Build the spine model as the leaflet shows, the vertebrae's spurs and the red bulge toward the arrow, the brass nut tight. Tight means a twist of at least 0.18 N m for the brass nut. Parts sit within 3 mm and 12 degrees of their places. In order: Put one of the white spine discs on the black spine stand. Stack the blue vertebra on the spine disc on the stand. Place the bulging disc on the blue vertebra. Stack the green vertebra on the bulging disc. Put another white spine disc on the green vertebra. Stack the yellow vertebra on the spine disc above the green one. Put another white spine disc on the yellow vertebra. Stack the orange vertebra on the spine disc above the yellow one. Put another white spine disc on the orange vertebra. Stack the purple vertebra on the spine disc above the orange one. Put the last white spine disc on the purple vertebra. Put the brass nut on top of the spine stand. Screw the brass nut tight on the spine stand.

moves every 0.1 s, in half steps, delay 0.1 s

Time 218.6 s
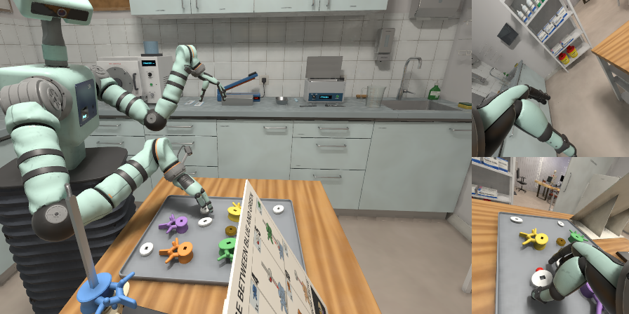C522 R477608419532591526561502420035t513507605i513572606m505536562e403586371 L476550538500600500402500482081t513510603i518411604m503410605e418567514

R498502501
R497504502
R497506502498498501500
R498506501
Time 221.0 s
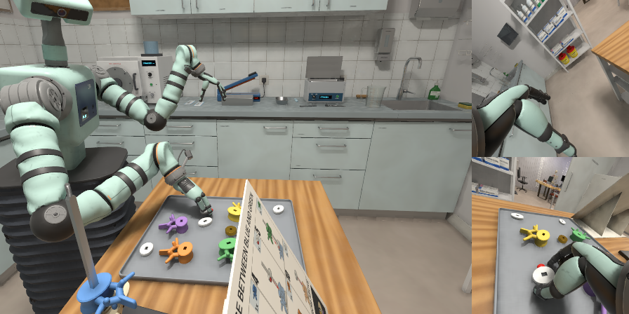C522 R477611419531592526561501421025t513513605i513565606m505536562e403586370 L476550538500600500402500482081t513510603i518411604m503410605e418567514

Rt500505500i500494500
Rt500505500i500493500
Rt500503499i500496499
Rt500506498i500493498m500500499
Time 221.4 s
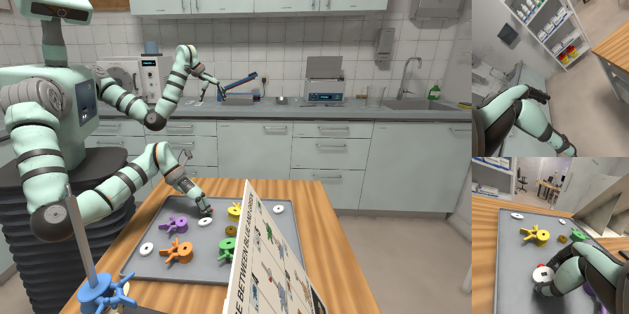C522 R477611419531592525561501421020t513516605i513560606m505536562e403586370 L476550538500600500402500482081t513510603i518411604m503410605e418567514

Rt500510498i501490497m500500497
Rt500509498i501492498
Rt500506499i500496499m500500497
Rt500505499i500497499m500500497
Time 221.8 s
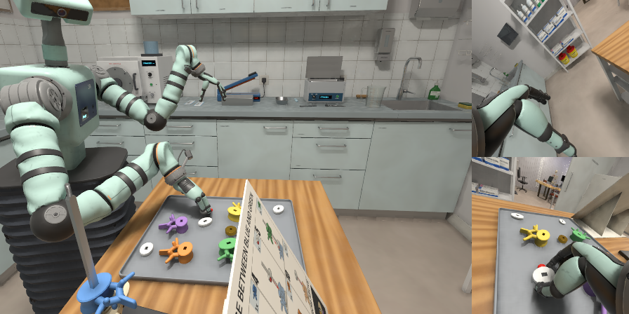C522 R477612419531592525561501421019t513517604i513559605m505537560e403586370 L476550538500600500402500482081t513510603i518411604m503410605e418567514

hold
Rt500504500
hold
hold
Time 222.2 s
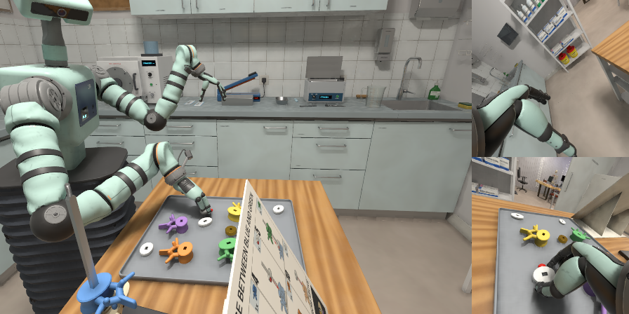C522 R477612419531592526561501421019t513517604i513560605m505537557e403586370 L476550538500600500402500482081t513510603i518411604m503410605e418567514

hold
R497498502
hold
R498498501
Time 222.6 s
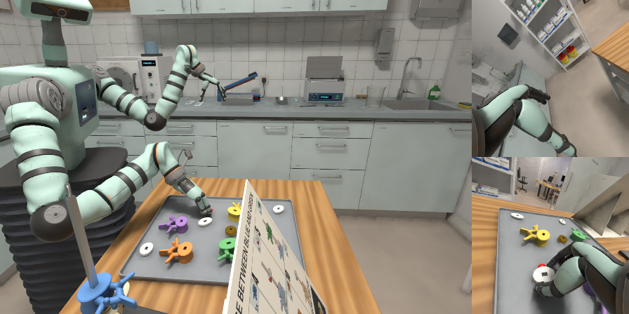C522 R477612419531592525561501421019t513517605i513560605m505537557e403586370 L476550538500600500402500482081t513510603i518411604m503410605e418567514

R498500501
hold
Rt500505499i501495500
Rt500506499i501494500m500500499
Rt500507498i501493499m500501498
Rt500508498i501492498
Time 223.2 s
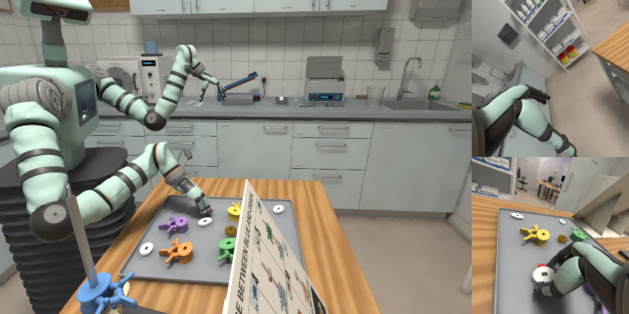C522 R477612419531592525561501421019t513517605i513559605m505537556e403586370 L476550538500600500402500482081t513510603i518411604m503410605e418567514

Rt500509498i501491498m500500498
Rt500510498m500500498
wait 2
R497496502
R497494502
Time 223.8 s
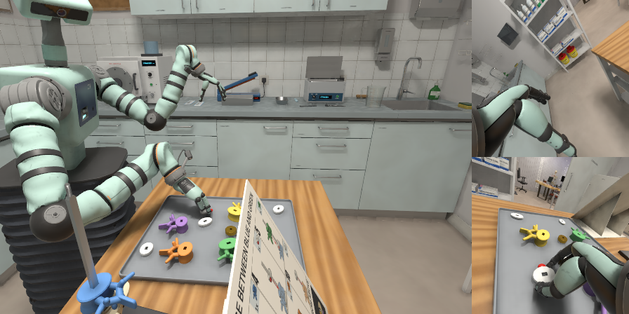C522 R477612419531592525561501421019t513517604i513559605m505537553e403586370 L476550538500600500402500482081t513510603i518411604m503410605e418567514

R498490501
R498486501t500508499i501492499m500501499
R497482502t500504499i500495499m500501500
R497478502t500503500i500496500m500500502
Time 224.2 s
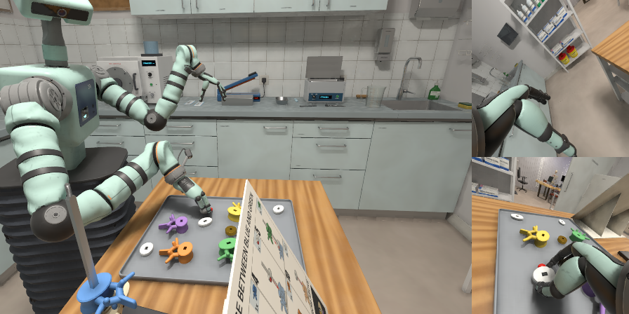C522 R477610419531592525561501421019t513517604i513560605m505538553e403586371 L476550538500600500402500482081t513510603i518411604m503410605e418567514

R498478501i500496499m500499503
R498480501
R498482501t500505499
R498484501
